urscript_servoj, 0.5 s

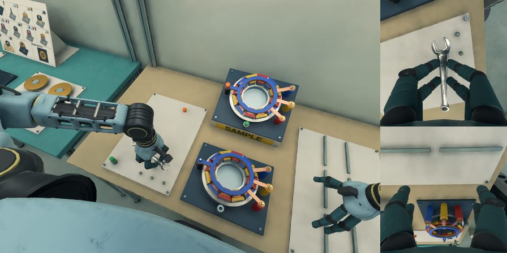R joints 80 86 -106 123 -92 60 35, 351 -290 987, 0 26 -97, -100 1 0, 112, tips 19 -66 132, 19 66 131, -19 66 131, -19 -66 131. L joints 55 73 -89 135 60 -76 49, 301 233 961, 0 0 -100, -96 30 0, 9, tips 19 12 131, 19 -14 131, -19 -12 131, -19 12 130. Torso joints 844. Base. Camera 118 26 1532, 51 21 -83, 38 -93 0
servoj([1.4046, 1.4928, -1.8536, 2.1453, -1.6127, 1.0456, 0.6167]) # right
rq_move(0) # right
set_thumb([0.019, -0.066, 0.132]) # right
set_index([0.019, 0.066, 0.131]) # right
set_middle([-0.019, 0.066, 0.131]) # right
set_ring([-0.019, -0.066, 0.131]) # right
servoj([0.9675, 1.2712, -1.5458, 2.3599, 1.0441, -1.3218, 0.8543]) # left
rq_move(234) # left
set_thumb([0.019, 0.012, 0.131]) # left
set_index([0.019, -0.014, 0.131]) # left
set_middle([-0.019, -0.012, 0.131]) # left
set_ring([-0.019, 0.012, 0.130]) # left
set_torso([0.844])
set_base([0.000, 0.000, 0.0000])

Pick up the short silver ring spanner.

set_index([0.019, 0.066, 0.132]) # right
set_middle([-0.019, 0.066, 0.132]) # right
set_ring([-0.019, -0.067, 0.131]) # right
servoj([1.0095, 1.2222, -1.5314, 2.3914, 1.0792, -1.3876, 0.6501]) # left
rq_move(255) # left
set_thumb([0.019, -0.002, 0.125]) # left
set_index([0.019, 0.010, 0.120]) # left
set_middle([-0.019, 0.010, 0.120]) # left
set_ring([-0.019, -0.007, 0.120]) # left
set_base([0.000, 0.000, -0.0002])
